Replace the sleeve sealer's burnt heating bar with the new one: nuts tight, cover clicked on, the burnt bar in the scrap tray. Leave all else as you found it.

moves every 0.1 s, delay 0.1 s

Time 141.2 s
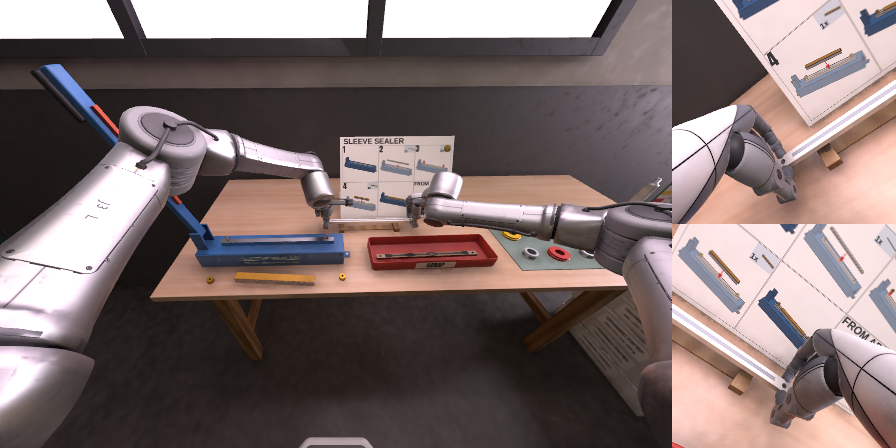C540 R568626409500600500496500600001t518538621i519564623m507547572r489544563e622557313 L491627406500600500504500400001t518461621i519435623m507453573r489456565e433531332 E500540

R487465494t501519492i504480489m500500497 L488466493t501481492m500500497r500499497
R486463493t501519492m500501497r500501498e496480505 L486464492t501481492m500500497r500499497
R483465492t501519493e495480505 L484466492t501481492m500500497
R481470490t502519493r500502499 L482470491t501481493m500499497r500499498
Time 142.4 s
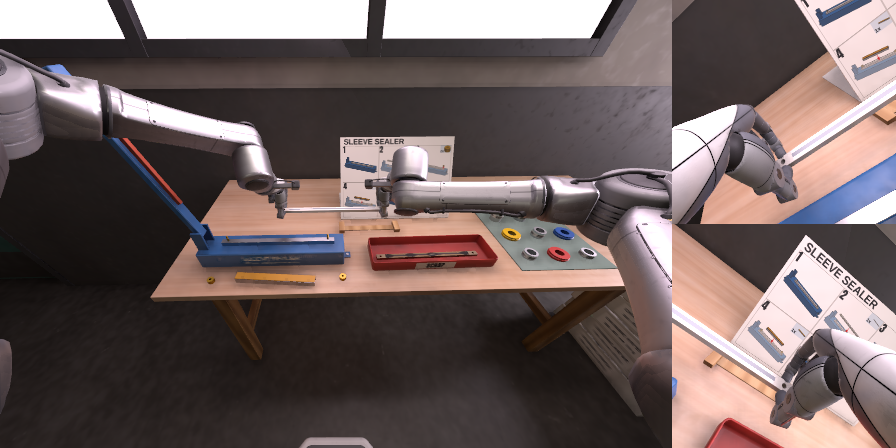C540 R532604391500600503496497600002t518538621i519564623m507548568r489547560e612548322 L455606389500600502504502400001t518461622i519435623m507452568r489454560e398510313 E500540

R457500479t502519492 L457501478501500500500t501481492
R457501478501499500500t501519492 L456501478t501481492i504520490
R459501479t501519492 L458502479t501481492e472500476
R463502482t501519493 L463503481500500501500t501481492
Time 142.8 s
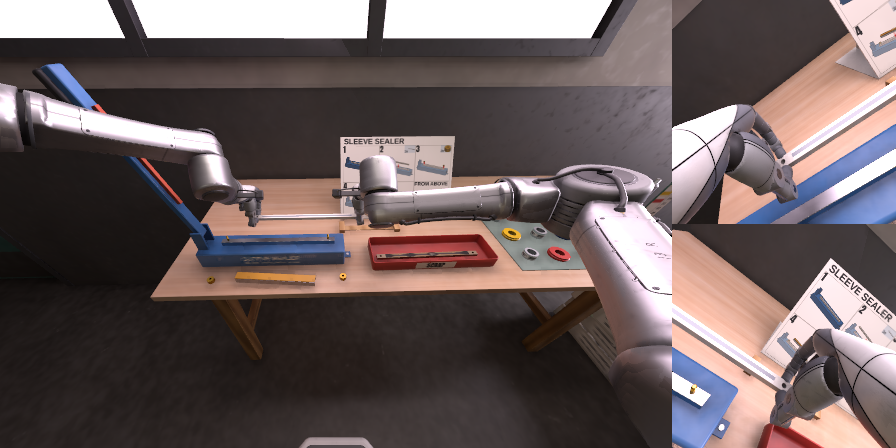C540 R514605383500600504495496600002t518538621i519564623m507548568r489547560e601550328 L436606380500600503504503400001t518461622i519435623m507452568r489454560e383510301 E500540

R471504485500500500500t501519493e476503510 L471503484t501481492
R480504489t501519493 L480504488500499500500t501481492i504520489
R486504492t501520492 L486504491t500481492
R489504493t501520492 L488504492t500481492
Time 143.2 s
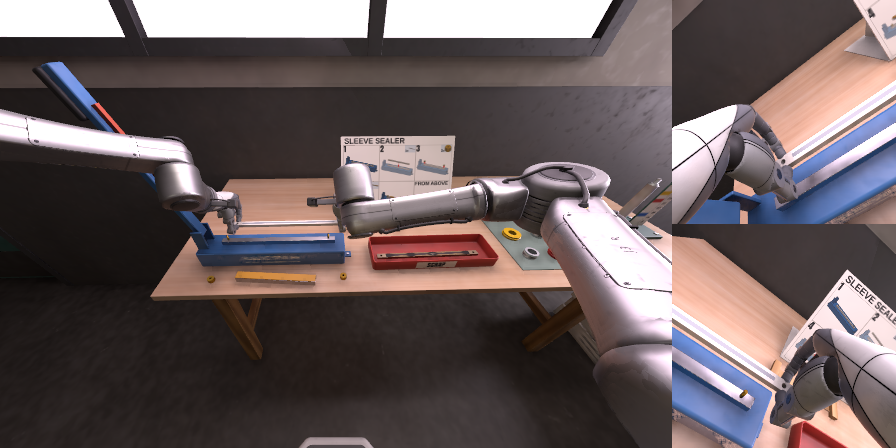C540 R504606378500600504495496600002t518538621i519564623m507548568r489547560e592551331 L426608375500600504505504400001t518461622i519435623m507452568r489454560e376510294 E500540

R489505493t501520492 L489504493t500481492
R489506493t501519492 L489505493t500481492
R489506494t501519492 L490506493t500481492
R490506494t501519492 L491506494t500481492
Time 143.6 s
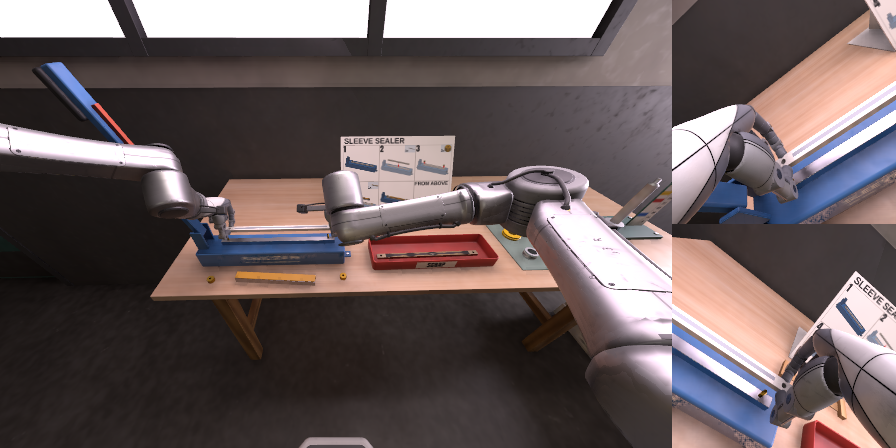C540 R498609375500600504495496600002t518538621i519564623m507548568r489547560e588554332 L421611373500600504505504400001t518461622i520435623m507452568r489454560e373512291 E500540

R494504495t501519493 L494504495t500481492
R498501497501500500500t501519493 L498501497t500481492
Rt501519493 Lt500481493
R501499499t501519492 Lt500481493
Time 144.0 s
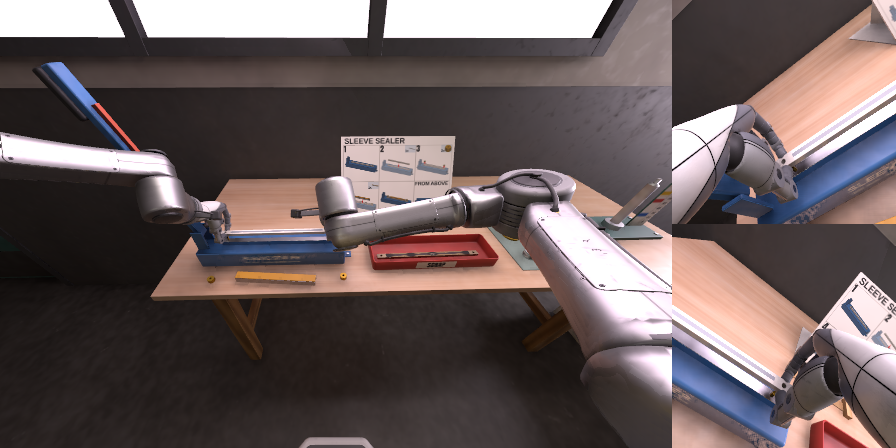C540 R496610374500600505495495600002t518538621i519564623m507548568r489547560e586555333 L419612372500600504505504400001t518461622i520435623m507452568r489454560e372513290 E500540

Rt501520492 Lt500481492
Rt501520492 Lt501481492
Rt501519493 Lt501481492
R502499499t501519493 L503498499t501481492e504498505
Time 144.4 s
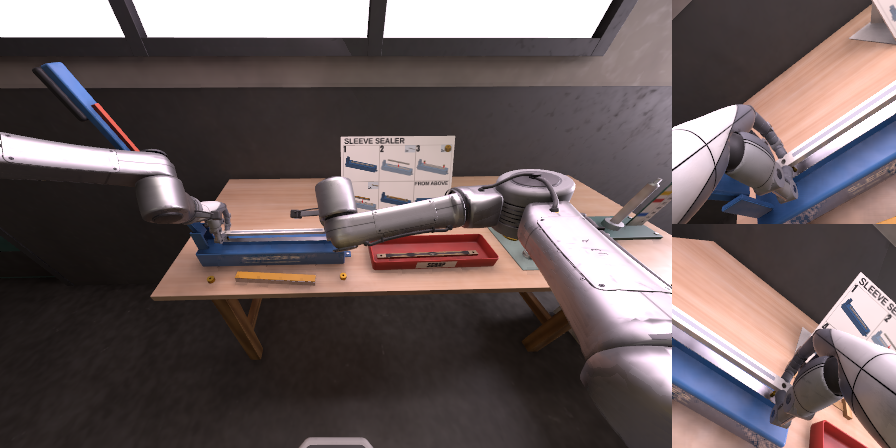C540 R496611374500600505495495600002t518538621i519564623m507548568r489547560e586555333 L419612372500600504505504400001t518461622i520436623m507452568r489454560e372513290 E500540

Rt501519492 Lt501481492e504498505
Rt501520492 Lt501481492
R501499498t501520492 Lt501481492
Rt501519492 L501499498t501481492
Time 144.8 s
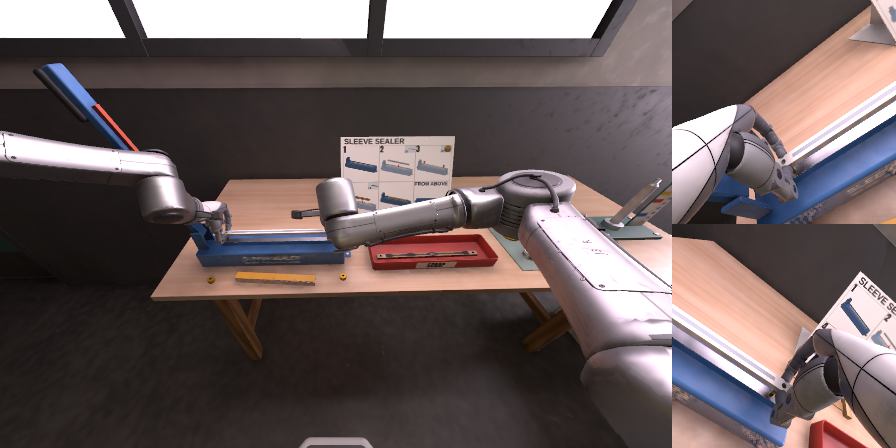C540 R497611374500600505495495600002t518538621i519564623m507548568r489547560e586555333 L420612372500600504505504400001t518461622i520436623m507452568r489454560e372512290 E500540

Rt501519492 Lt501481492
R501500499t501519492 Lt501481492
Rt501519493 L501498498t501481492
R500500498t501519493 Lt501481492
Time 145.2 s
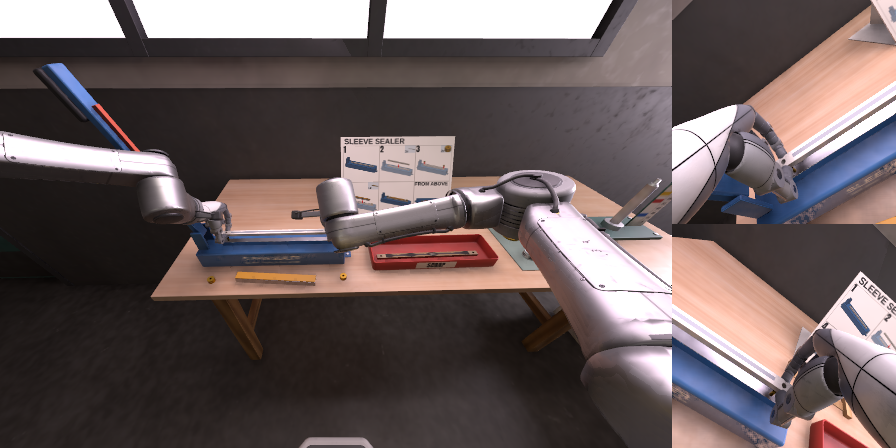C540 R497611374500600505495495600002t518538621i519564623m507548568r489547560e586555333 L420612372500600504505504400001t518461622i520436623m507452568r489454560e372512290 E500540

Rt501519493 L501498498t501481492
Rt501520492 Lt501481492
Rt501520492 Lt501481492
Rt501520492 Lt501481492
Rt501519492 Lt501481492
Rt501519492 Lt501481492
R500500499t501519492 L501500499t501481492
R500501499t501519493 L501501499t501481492
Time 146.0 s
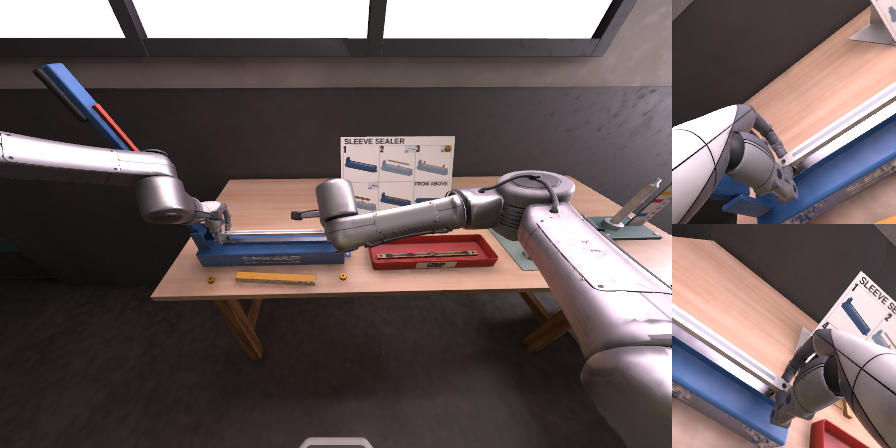C540 R497611374500600505495495600002t518538621i519564623m507548568r489547560e586556333 L419612371500600504505504400001t518461622i520436623m507452568r489454560e372512290 E500540

R500501499t501519493 L501502499t501481492
Rt501519493 Lt501481492
R501501499t501520492 L501500499t501481492
R501501498t501520492 L502500498t501481492
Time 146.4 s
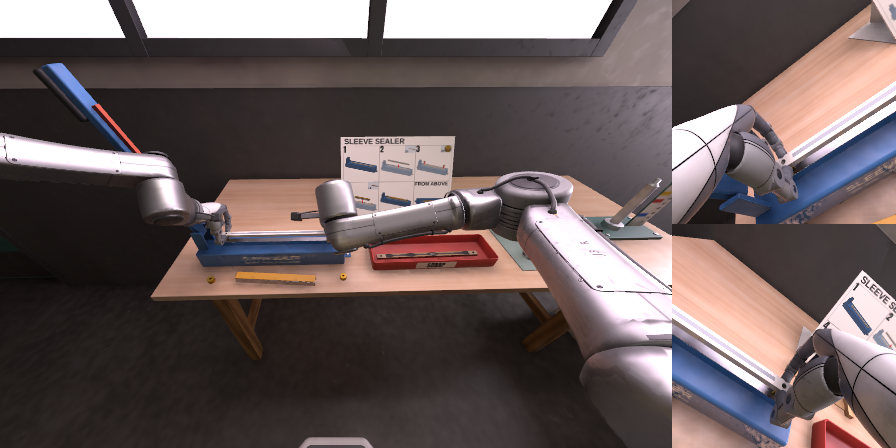C540 R496612374500600505495495600002t518538622i519564623m507548568r489547560e586556333 L419613371500600504505504400001t518461622i520436623m507452568r489454560e372513290 E500540

R501501499t501520492 L502501499t501481492
R501501499t501519492 L502502499t501481492
R500502499t501519492 L501502499t501481492
R500502499t501519492 L501501499t501481492
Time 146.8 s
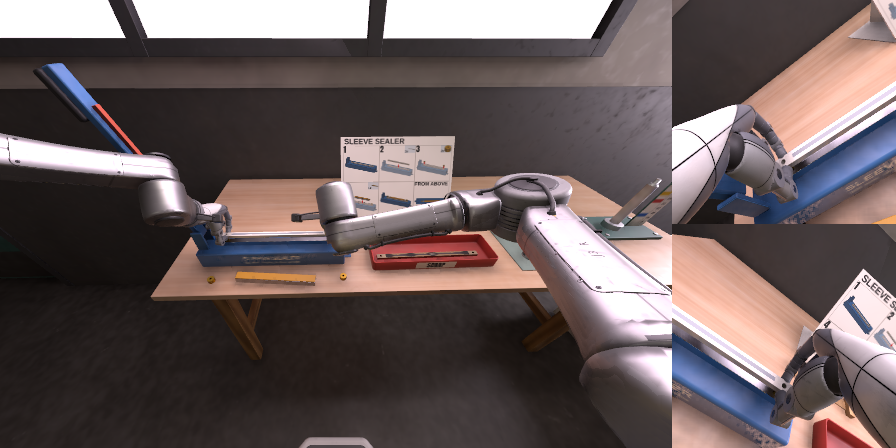C540 R496613374500600505495495600002t518538621i519564623m507548568r489547560e586557333 L419614371500600504505504400001t518461622i520436623m507452568r489454560e372513291 E500540

R500502499t501519493 L501501498t501481492
R500501498t501519493 L501501498t501481492
R501501498t501519493 L502501498t501481492
Rt501520492 Lt501481492
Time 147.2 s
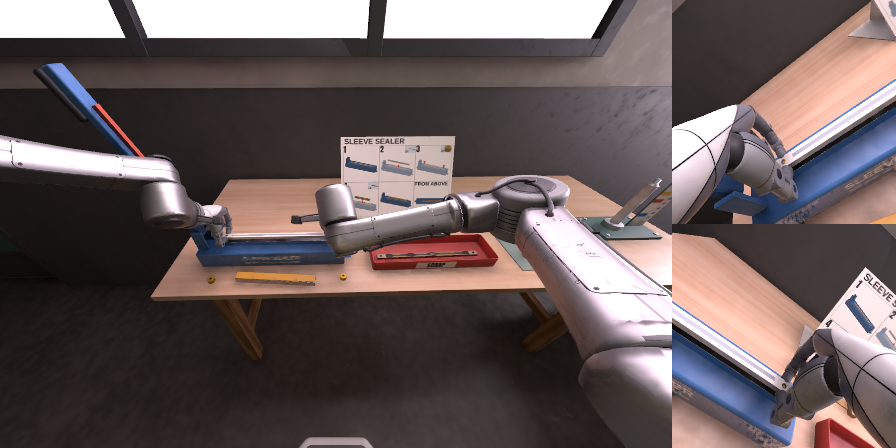C540 R496614374500600505495495600002t518538622i519564623m507548568r489547560e586558333 L419615371500600504505504400001t518461622i520436623m507452568r489454560e372514291 E500540

R501501499t501520492 L502500499t501481492
Rt501520492 L501500499t501481492
R500501499t501519492 L501501499t501481492
R500501499t501519492 Lt501481492
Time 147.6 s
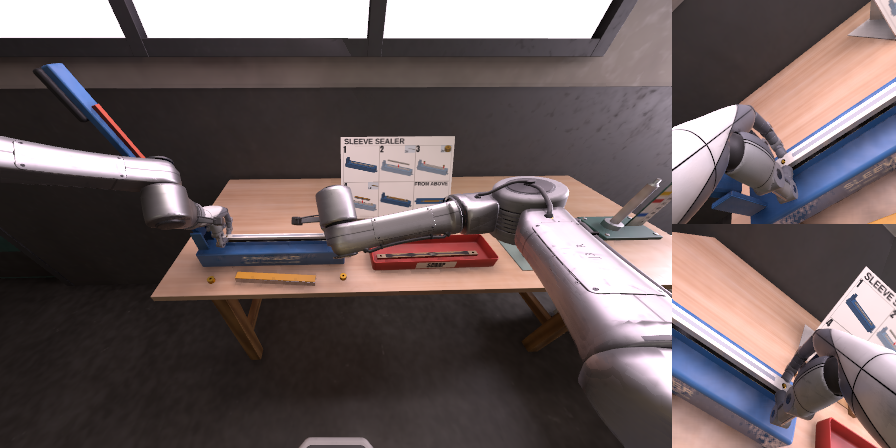C540 R496615374500600505495495600002t518538622i519564623m507548568r489547560e586558333 L419616371500600504505504400001t518461622i520436623m507452568r489454560e372514291 E500540

R500501499t501519492 L501502499t501482493
R501502499t501519493 L501503498t501482493
R501502499t501519493 L502503498t501482493
R501502499t501519493 L502502499t501482493
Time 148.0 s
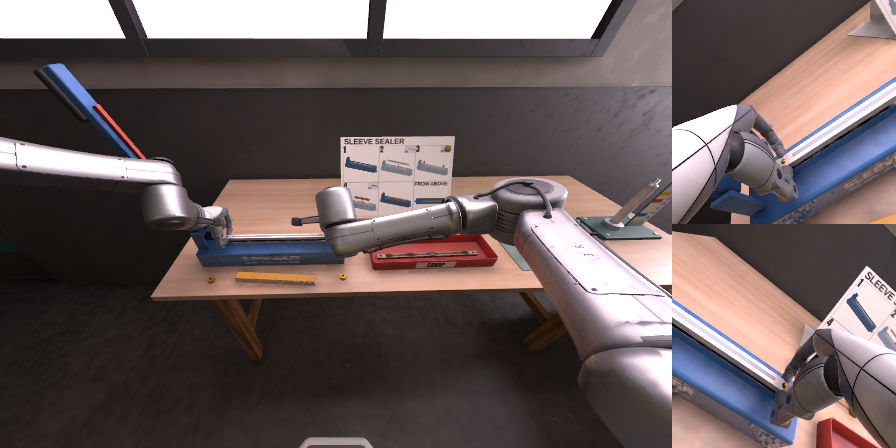C540 R496616374500600505495495600002t518538621i519564623m507548568r489547560e586559332 L419617371500600504505504400001t518461622i520436623m507452568r489454560e372515292 E500540

Rt501520492 L502501498t501481493
R501502499t501520492 Lt501481493
Rt501519493 L501501499t501482492
Rt501519493 Lt501482492
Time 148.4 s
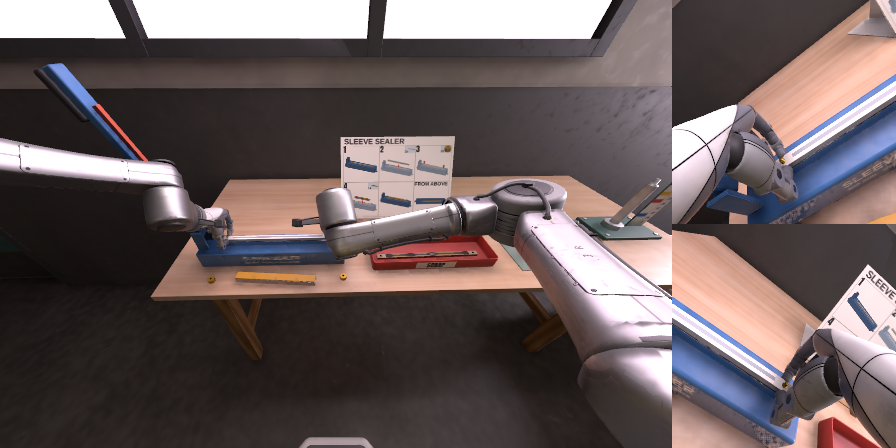C540 R496617374500600505495495600002t518538621i519564623m507548568r489547560e586559333 L419617372500600504505504400001t518461622i520435623m507452568r489454560e372515292 E500540

Rt501519493 Lt501482492
Rt501519493 Lt501482493
Rt501519493 Lt501482493
Rt501519493 Lt501482493
R501499499t501519493 L501499499t501482493i503520488
Rt501519493 Lt501482493
Rt501519493 Lt501482493
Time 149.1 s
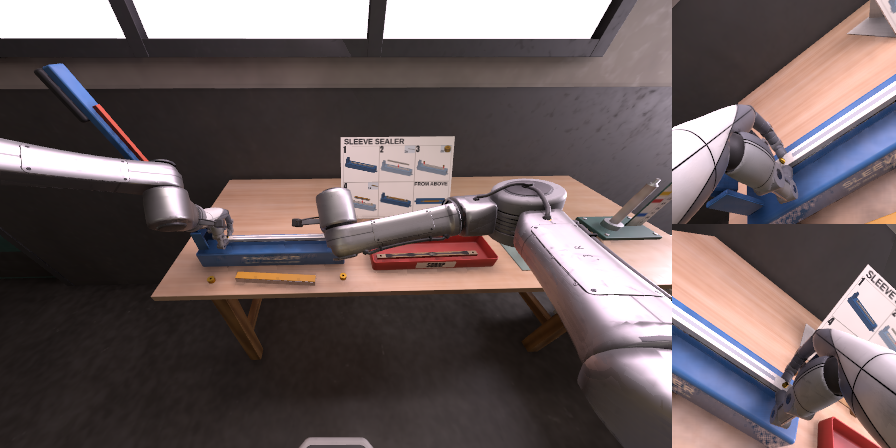C540 R496616374500600505495495600002t518538621i519564623m507548568r489547560e586559333 L419617372500600504505504400001t518461621i520436623m507452568r489454560e372515292 E500540

Rt501519493 Lt501482493
R501499499t501519493 Lt501482493
Rt501519493 L501499499t501482493
Rt501519493 Lt501482493
Rt501519493 Lt501482493
Rt501519493i503481489 Lt501482493i502519489
Rt500509497i501490496 Lt500491497i500510495
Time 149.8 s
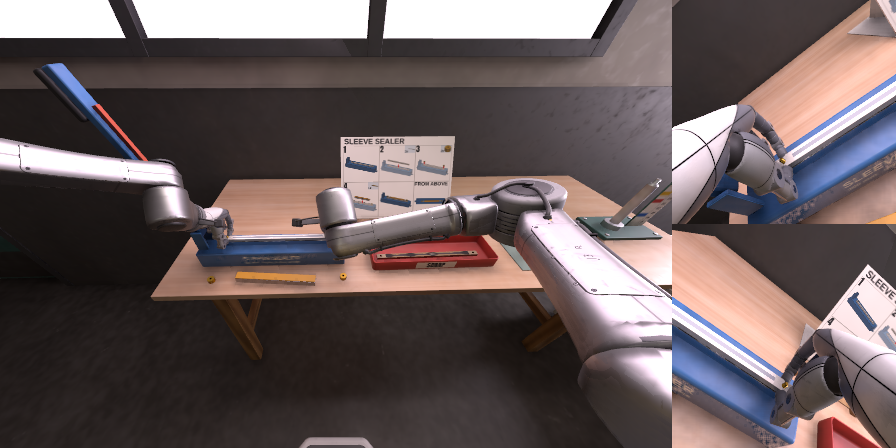C540 R496616374500600505495495600002t518538622i520564623m507548568r489547560e586559333 L419617372500600504505504400001t518461622i520436623m507452568r489454560e372515292 E500540

Rt500499500i499500500 Lt500501500i500501500
Ri499500500 Li500499500
Ri500501500
Rt500500499 Lt500500499i500499500
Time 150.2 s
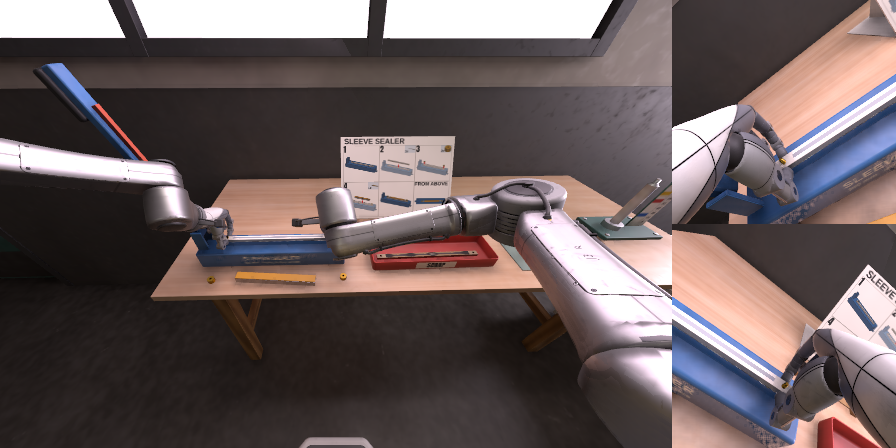C540 R496616374500600505495495600005t517536622i519565624m507548568r489547560e586559332 L419618371500600504505504400005t517463622i520434624m507452568r489454560e372515292 E500540

Rt500499500i500501499 Lt500501500
Rt499495500i499505499m500500501r500499501 Lt499506500i500495500m500500501r500500501
Rt499492500i499508499m500499506r500498505 Lt499508500i499493499m500501506r500502505
Rm500498508r500499506 Lt499507500i498494499m500502508r500503507
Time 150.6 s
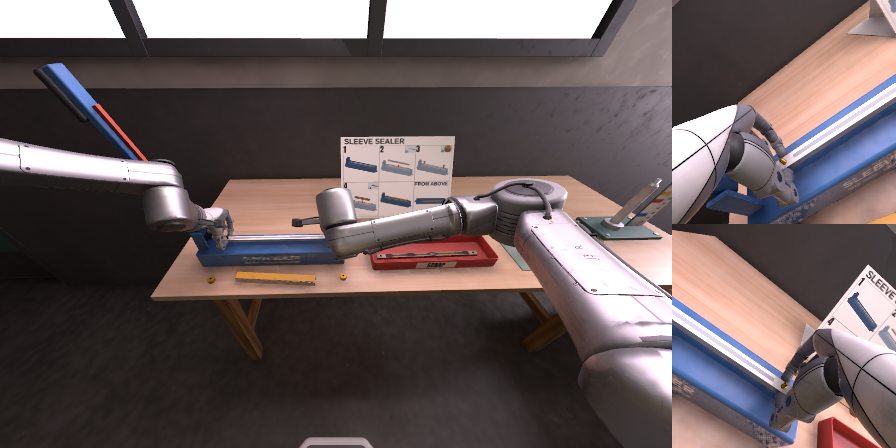C540 R496616374500600505495495600011t517532622i518570623m507548569r489546562e586559332 L419617371500600504505504400011t517468622i520429624m507452569r489454562e372515292 E500540

Rt499497500i499503500m500498508r500499506 Li498498500m500502508r500503507
Rm500500506r500499506 Lt500501501m499500506r500501506
Rm500501504 Lm499499504
Rm500501503r500499503 Lm500499503
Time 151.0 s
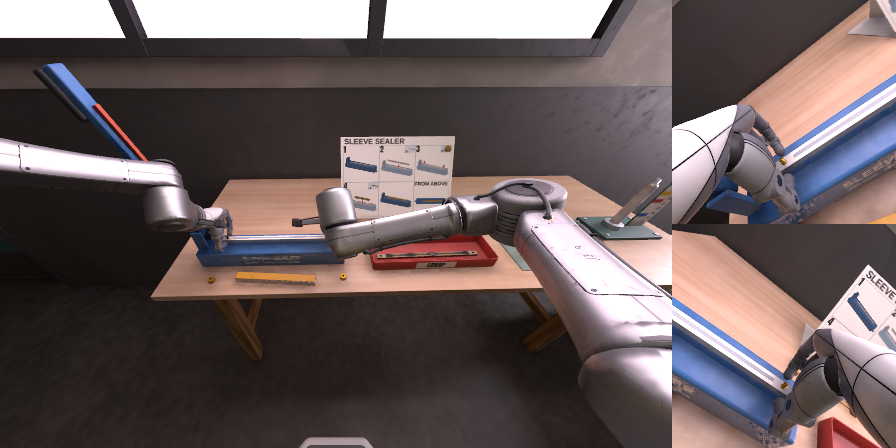C540 R496616374500600505495495600015t516528622i517573623m507547578r489544570e586559332 L419617371500600504505504400015t516472622i518427624m506453578r489457570e372515292 E500540

Lr500500501
R501496499r500500501 L501495498m500500501
R501491499r500500501 L502490498
R501486498500499500500 L502485498
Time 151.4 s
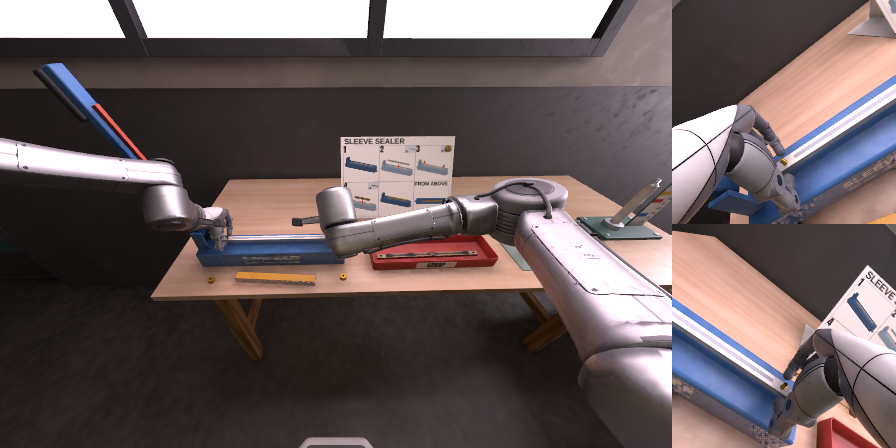C540 R496615374500600505495495600016t516528622i517573623m507547580r489544571e586558332 L419616371500600504505504400015t516471623i518427624m507453580r489457571e372514291 E500540

R501484498500498500500 L501483498500499500500
R501486496500493500500 L500486495500493500500
R502491493499486500500 L500491492500486500500
R503496490499481500500 L501495490499481500500
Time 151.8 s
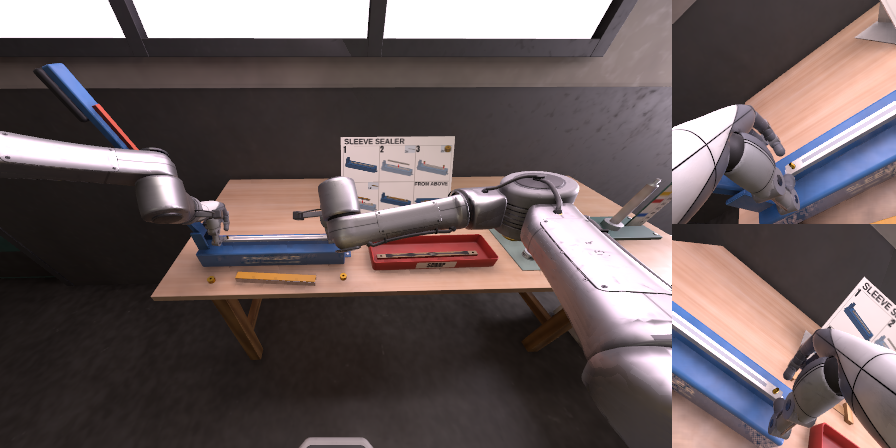C540 R497610373500600504484496599016t516528622i517573623m507547580r489544571e590555332 L419610370500600504515504401015t516471623i518427624m507453580r489457571e372512289 E500540

R503497489499478500500e519492494 L501498489499477500500
R502498489499476500500 L501499488499476500500e512497514
R502498489499476500500 L500499488499476500500e514496516
R502498488499476500500 L501498487499476500500
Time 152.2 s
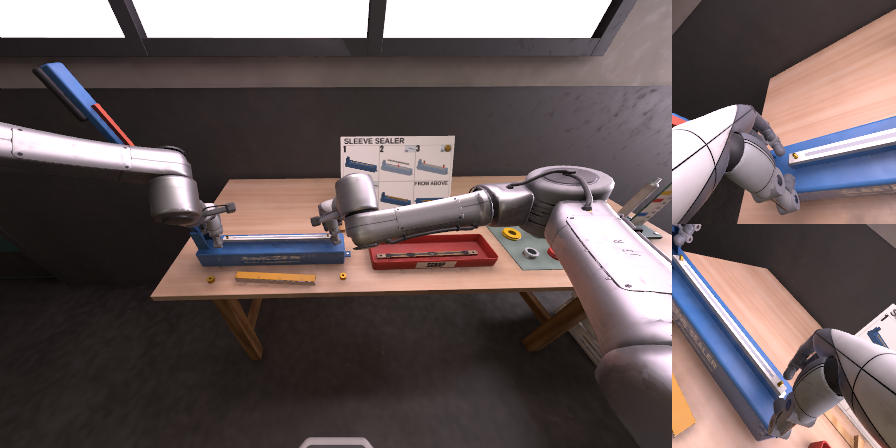C540 R497609369500600503452497588016t516528622i517573623m507547580r489544571e597551329 L419610365500600503548502412015t516471623i518427624m507453580r489457571e375511293 E500540

R503498488499475500500 L501498487499475500500
R503498488499475500500 L501499488498475500500
R503498488498476500500 L500499488498476500500
R502498488498476500500 L500499488498476500500
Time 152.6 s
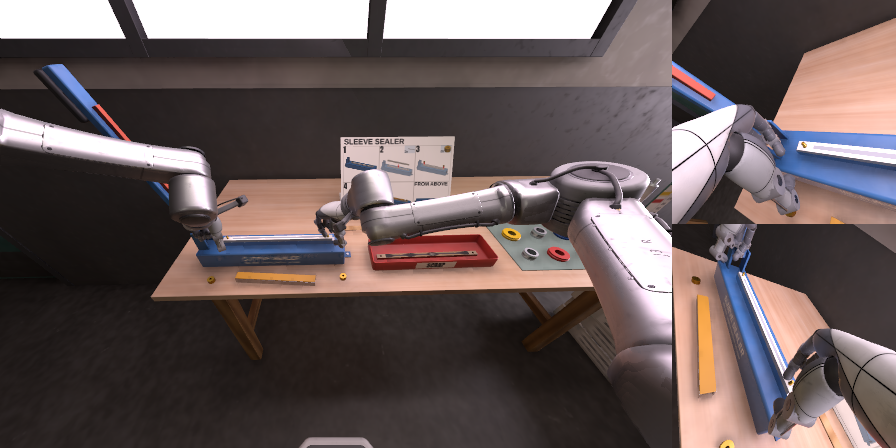C540 R498609364500600502424499565016t516528622i517573623m507547580r489544571e603547326 L418610360501600501576500435015t516471623i518427624m507453580r489457571e379511298 E500540

R502498488499476500500 L499499488498475500500
R503500490499477500500 L499501488499476500500e514502514
R504503491499478500500 L498504490499478500500
R504505492499479500500 L497506491499479501500
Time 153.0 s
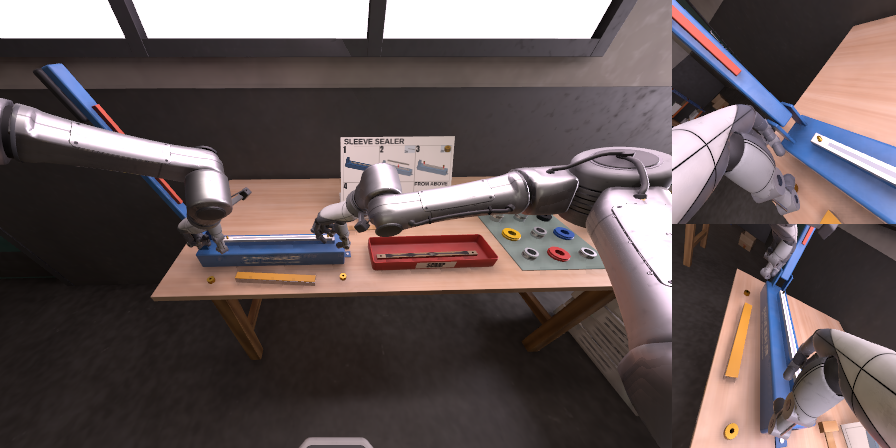C540 R499609360500600501406500535016t516528622i517573623m507547580r489544571e605541325 L418610355501600500594499465015t516471623i518427624m507453580r489457571e384511303 E500540

R505508493499479500500 L496509493499479501500
R505510493499479500500 L495510494499480500500
R506510493500480500500 L495510494500480500500
R506510493500480500500 L495510493500480500500
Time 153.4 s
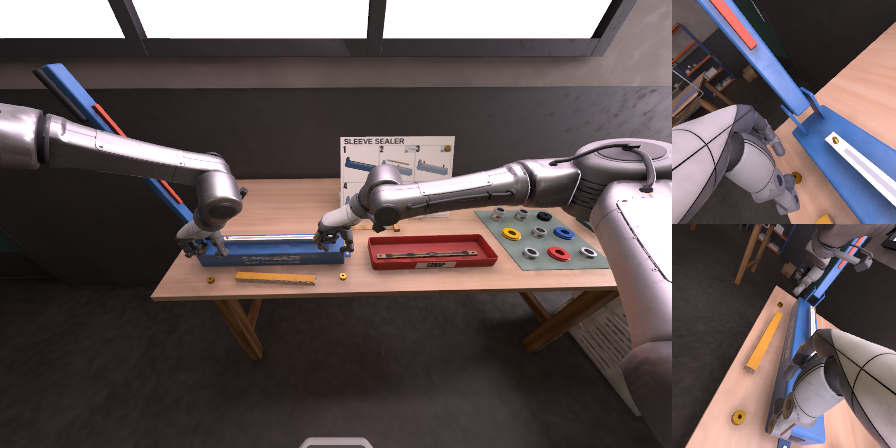C540 R501613358500600501400500508016t516528622i517573623m507547580r489544571e604540325 L416614353501600500600499491015t516471623i518427624m507453580r489457571e386514306 E500540

R506510494500480500500 L496510493500480500500
R506510494500480499500 L495510493500480500500
R506510494500480499500 L495510493499480500500
R506510493499480500500 L495509493499480500500e504510507
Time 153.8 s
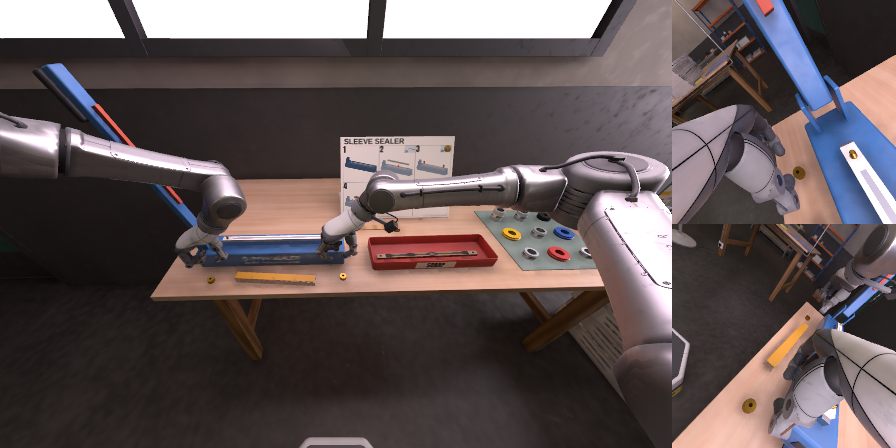C540 R503618356500600501403500475016t516529622i517573623m507547580r489544571e603546327 L413619350501600500597499526015t516471623i518427624m507453580r489457571e386520309 E500540

R506510493499480500500 L495509493500480500500
R506508494500482499500e489512505 L496508494500482500500
R505507495500485499500e491508504 L497507495500486500500
R503504497500490500500e493506503 L498504496500491500500
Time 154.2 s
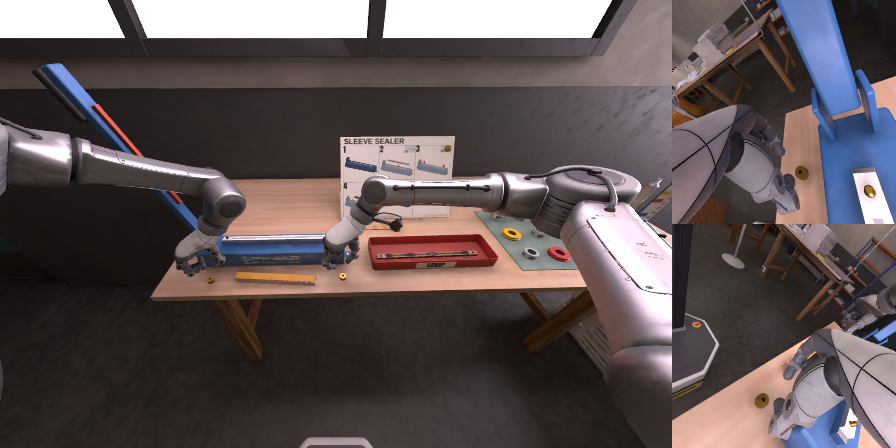C540 R505622353500600501413500450016t516529622i517573623m507547580r489544571e600551328 L411623348501600500587499550015t516471623i518427624m507453580r489457571e386524310 E500540

L499501498500496500500
hold
hold
R501500499 L501499499
R501504499 L501503499
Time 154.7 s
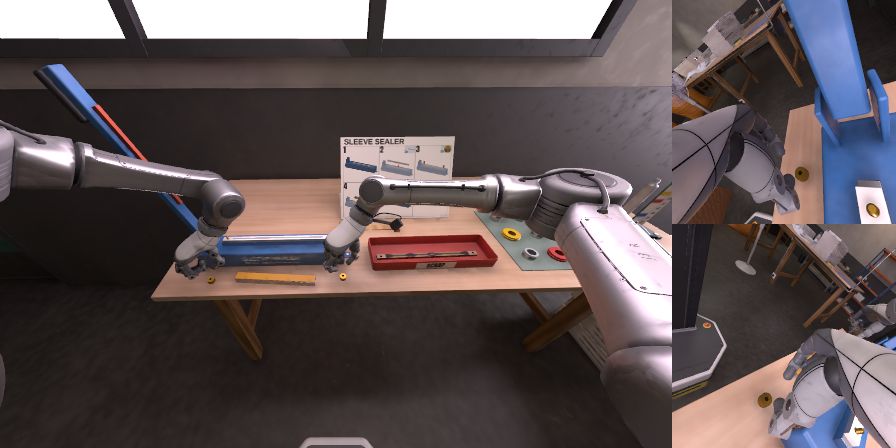C540 R506623353500600500415500447016t516529622i517573623m507547580r489544571e599552328 L411624347501600500585499553015t516471623i518427624m507453580r489457571e386525311 E500540

R502508499 L501508499
R502509499 L501510499
R501509499 L501509500
R501508499 L500507500
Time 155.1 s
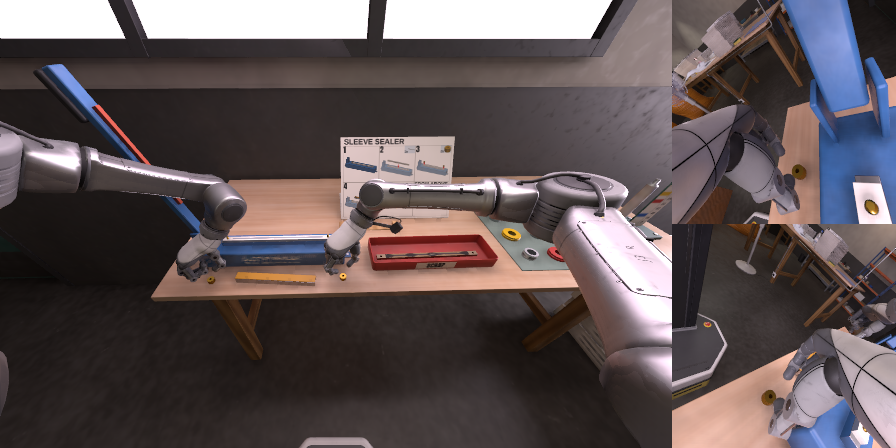C540 R506626353500600500415500447016t516529622i517573623m507547580r489544571e599554328 L411627347501600500585499553015t516471623i518427624m507453580r489457571e386527311 E500540

R501507499 L500506499
R501506499 L501506498
R501505499 L501506498
R501505499 L501505499
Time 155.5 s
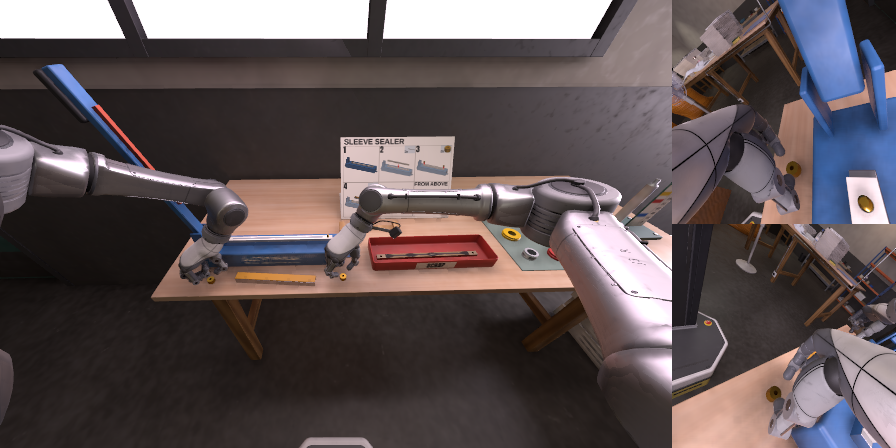C540 R506630353500600500415500447016t516529622i517573623m507547580r489544571e599557328 L411631348501600500585499553015t516471623i518427624m507453580r489457571e387529313 E500540

R500505498500499499500 L501505499
R500505498 L501505499
R501505499501500500500 L500505499
R501505500 L500505499
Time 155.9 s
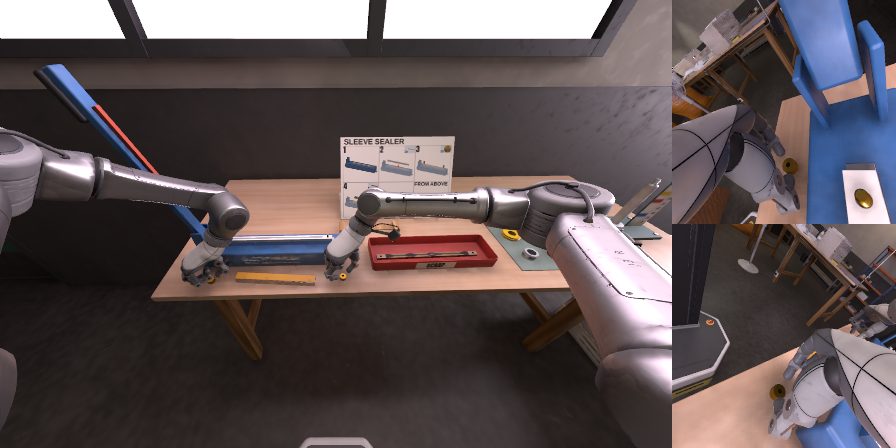C540 R506632353501600500416501446016t516529622i517573623m507547580r489544571e598558328 L411633348501600500585499553015t516471623i518427624m507453580r489457571e387530313 E500540

R501505499 L501504499
R501503499
hold
hold
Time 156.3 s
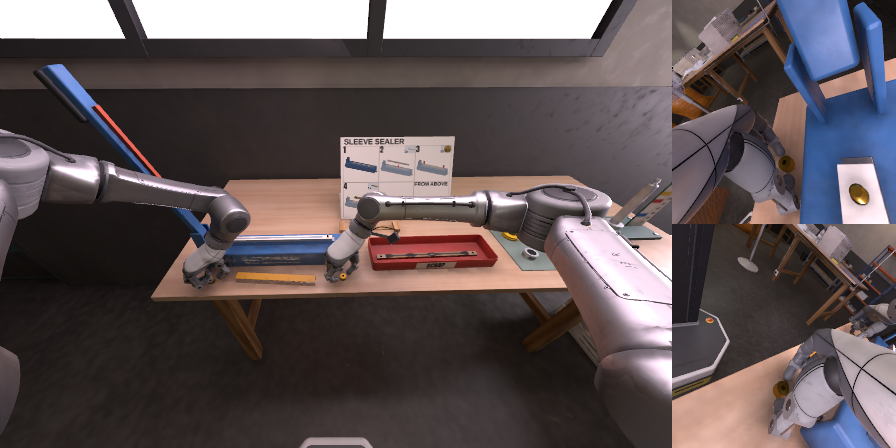C540 R506634353500600501416501446016t516529622i517573623m507547580r489544571e598559328 L411635348501600500585499553015t516471623i518427624m507453580r489457571e388532314 E500540

hold
R500500498t500503500i500497500 L500500498t501496500i500503500
R499501498t501504500i501495500 L499500498t501495500i500505500
Lt501495500
Rt501504500i501495500 L500499499t501494500i501505500
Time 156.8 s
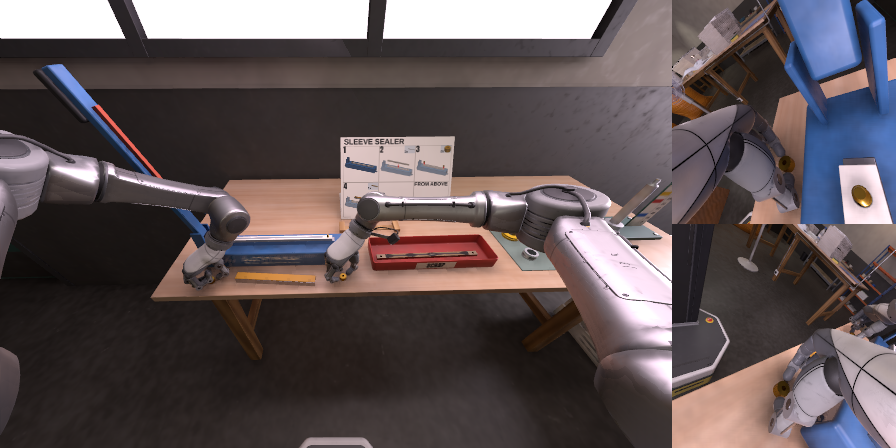C540 R506635353500600501416501446011t517531622i518570624m507547580r489544571e598559328 L411636347501600500585499553010t517468623i518430624m507453580r489457571e387532313 E500540

Rt500504500i500495500 Lt501494500i501505500
Ri500495500 Lt501494500i501505500
Rt500501500i500498500 Lt500498499i500502499
Rt500502500i501498499r500500499 Lt500496498i500505497m500500498r500499498
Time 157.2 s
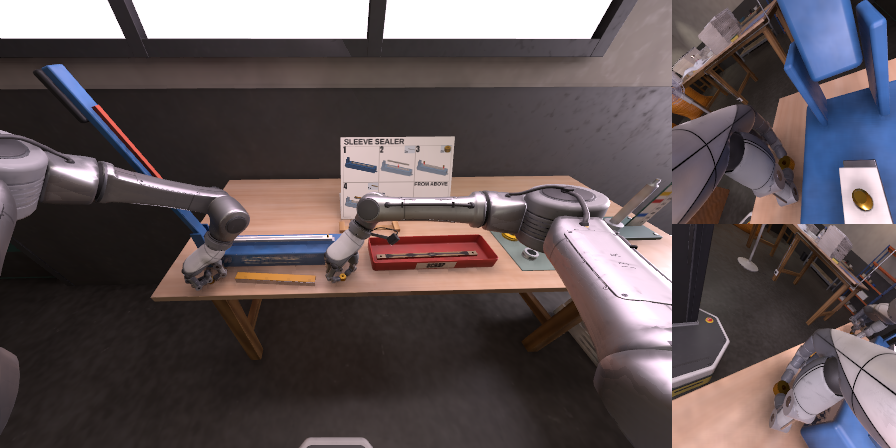C540 R506635353500600501416501446006t517534622i518566624m507547580r489544571e598559328 L411636347501600500585499553005t517464623i519433625m507453580r489457571e387532314 E500540

Rt500505498i501495497m500500497r500500497 Lt501494497i501506496m500500496r500500497
Rt500505498 Lt501494498i501506497r500500497
Rt500506499i500494498m500500496r500500497 Lt500493498i501506498m500500497r500500497
Rt500505499m500500497r500500497 Lt501494498m500500497r500500497
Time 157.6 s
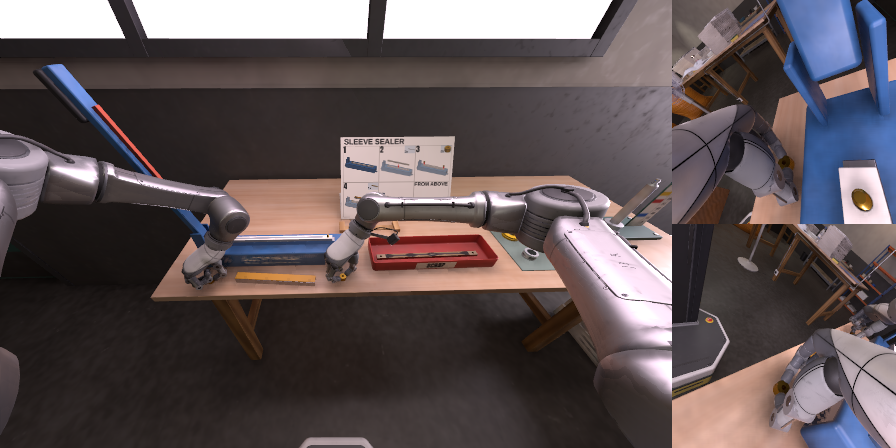C540 R506635353500600501416501446005t517535621i519565623m507547577r489544569e598559328 L411636347501600500585499553004t517464622i519434623m507453576r489457568e387532313 E500540

R500498499t500507499i501493498m500500497r500500497 Lt501492498i501507498m500500497r500500497
R500495499t501511496i502490495m500500497r500500497 L501495499t501489496i502511495m500500497r500499497
R501492499t501511496i502489495m500500497r500501497e497496502 L501492499t501488496i502512495m500500497r500499497
R501490499t501512496i502488495m500500497r500501497e498492502 L501489499t501488496m500500497r500499497
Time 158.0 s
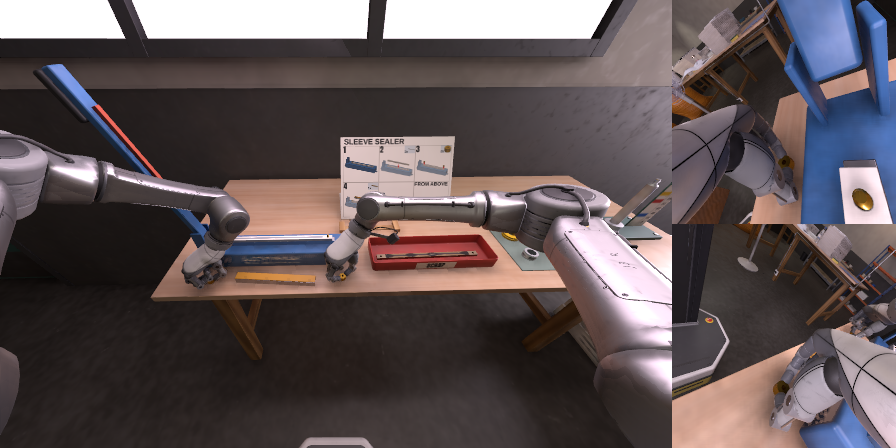C540 R506634353500600501416501446004t517536622i519565623m507547573r489544565e598558328 L411635347501600500585499553003t517463622i519434624m507453572r489456564e387531313 E500540

R501487499t501511497m500500497r500501497 L500487499t501489496m500500497r500499497
R500479499t501511497m500500497r500501497 L501479499t501489496m500499497
R500472499499500500500t500511497m500501497 L501471498t501489496r500499499
R500467499t501511496r500501499 L500466498t501489497r500498499e499481494
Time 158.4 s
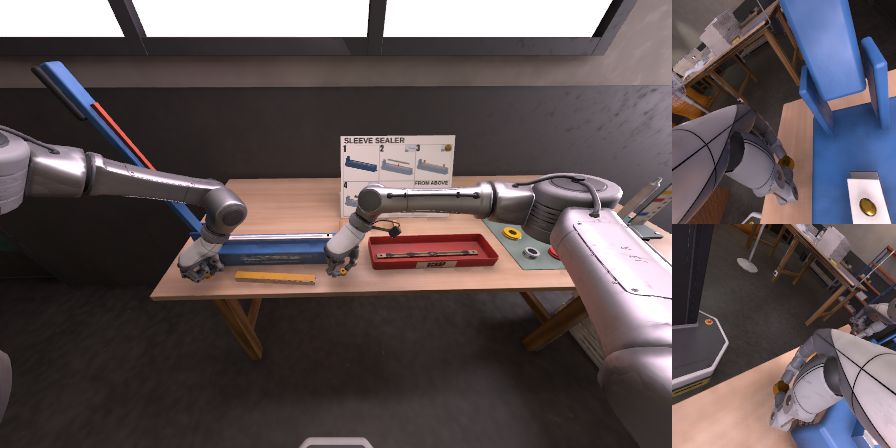C540 R506626353500600501416501446004t517536622i519565624m507547570r489545561e599552328 L411627347501600500585499553003t518463622i518434623m507452569r489455561e385526310 E500540

R500465500t501512496r500501499 L500465500t501489497m500499499
R499467504500498500500t501512496 L503467504500498500500t501489497
R496472508500497500500t500511497 L506473509500496500500t501488496
R492480516500495500500t500511497 L508481517500494501500t501488496
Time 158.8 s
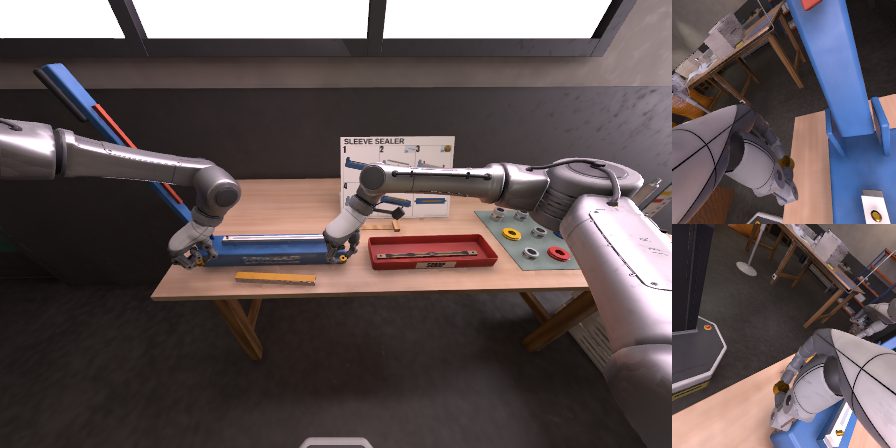C540 R505612355500600501417500445004t517536622i518565624m507548568r489546560e598546329 L411613349501600501584498555004t517463622i518434623m507451567r489453560e385519308 E500540

R489487523500492500500t500511497e470499512 L511488524500492501500t501488496
R487493528500490500500t500512496e462501513 L513493529500491500500t501489496
R486495531500490500500t500512496 L514496531500490500500t500489496
R486497529500490500500t500512496 L513497529500490500500t500489496
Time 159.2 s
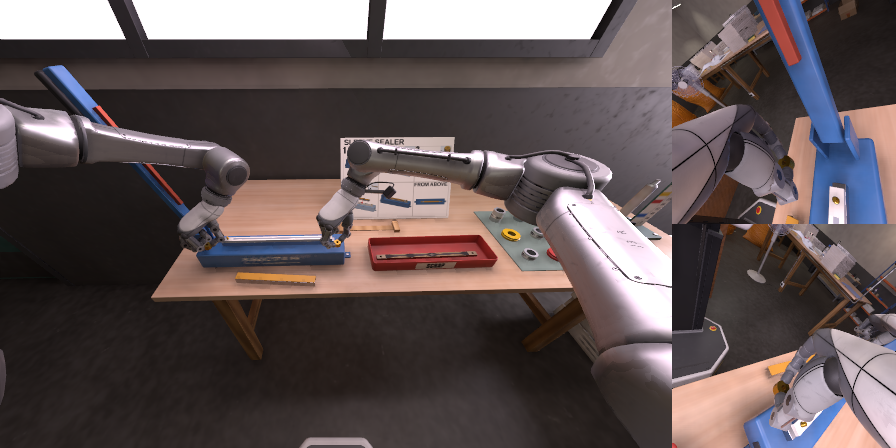C540 R500608365500600500424500435005t517536622i519564624m507548568r489546560e584547333 L416609360501600500576499564004t517463622i518434624m507451567r489453560e394522315 E500540

R488497525501491500500t500511496 L513497526501491500500t500489496
R492500516501494499500t500511496 L509499517501494500500t500489496
R497502507501497499500t500511496 L505501508501497500500t500489496
R500503502t500511497 L503503503t500489496
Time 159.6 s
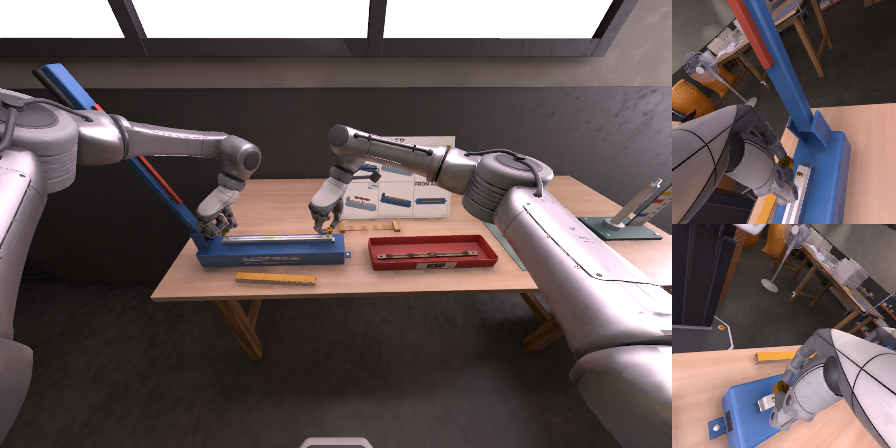C540 R495607374500600499431499427005t517536622i519565624m507548568r489546560e572549335 L420609369501600500569500573004t517463622i518434624m507451567r489453560e400525320 E500540

R501504500501499500500t500511497 L502503500t500489496
R501505499t500511497 L501504499t500489496
R501505499t500511496 L501504499t500489496
Rt500512496 L501502499t500489496
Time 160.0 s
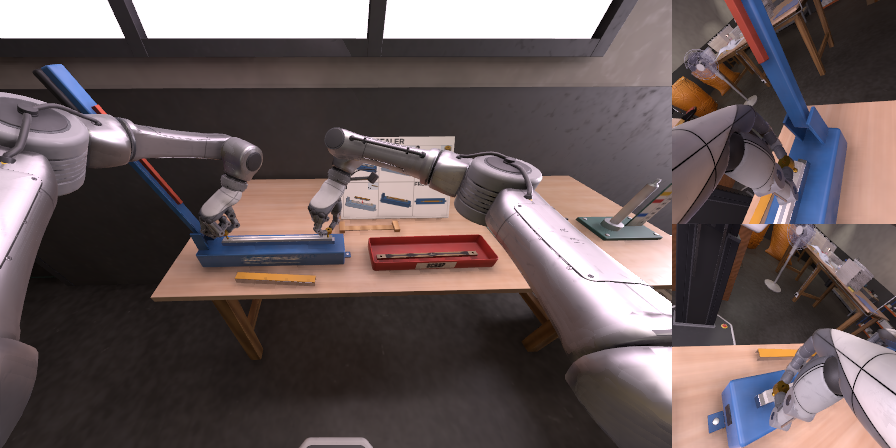C540 R495610375500600500433500426005t517536622i519564624m507548568r489546560e570550335 L420610370501600500568499573004t518463622i518434624m507451567r489453560e401526321 E500540

Rt500512496 Lt500489496
Rt500511496 L501499498t500489497
R501499498t500511496 Lt500489497
Rt500511496 Lt500489496
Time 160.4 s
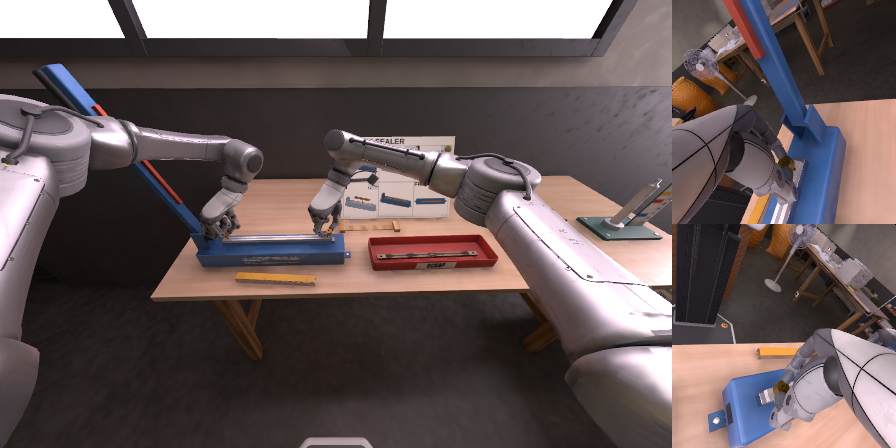C540 R495610375500600500433500426005t517536622i519565624m507548568r489546560e570550335 L420611370501600500568499573004t517463622i518434624m507451567r489453560e401527321 E500540

R500500498t500511497 Lt500489496
Rt500511497 Lt500488496
R500500499t500511497 L502499499t500489496
R500501499t500511496 Lt500489496
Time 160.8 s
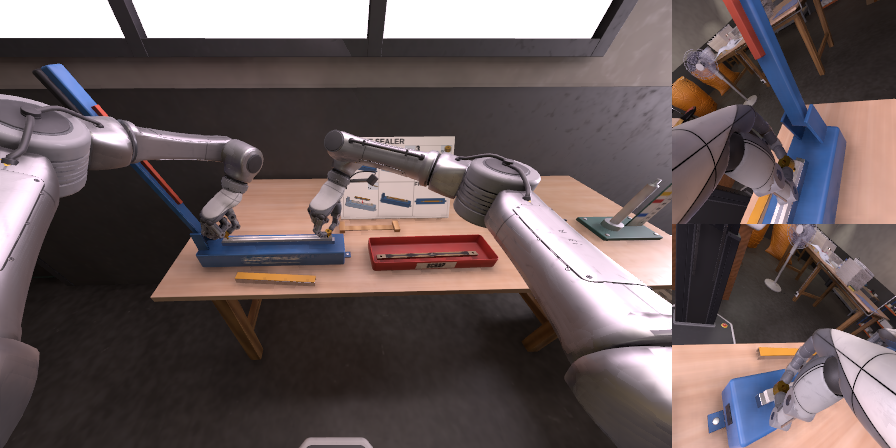C540 R494611375500600500432500426005t517536622i519564624m507548568r489546560e570551335 L420611370501600500568499573004t517463622i518434624m507451567r489453560e401527321 E500540

Rt500511496 Lt500489496
Rt500511496 Lt500489496
Rt500511496 Lt500489496
Rt500511496 Lt500489496
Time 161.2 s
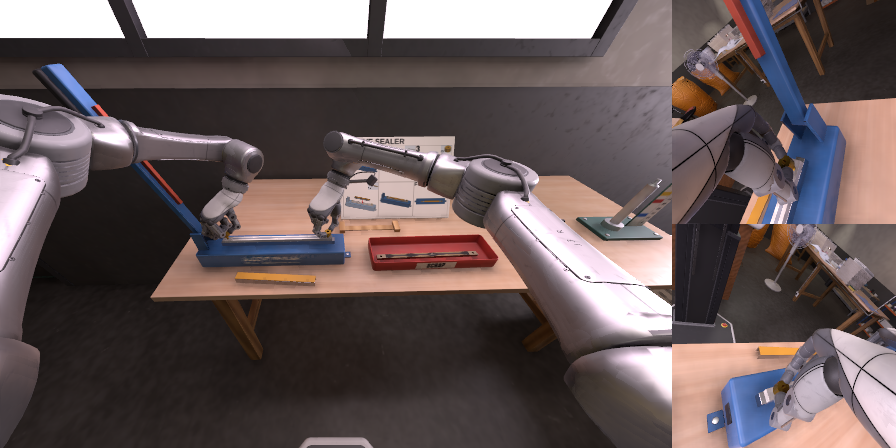C540 R494611375500600500432500426005t517536622i519565624m507548568r489546560e570551335 L420612371501600500568499573004t517463622i518434624m507451567r489453560e401527321 E500540

Rt500511497 L501499499t500489496
R501498498t500511497 L501500499t500489496
Rt500511497 Lt500489496
Rt500511496 L500500499t500489496
Rt500511496 L500500499t500489496
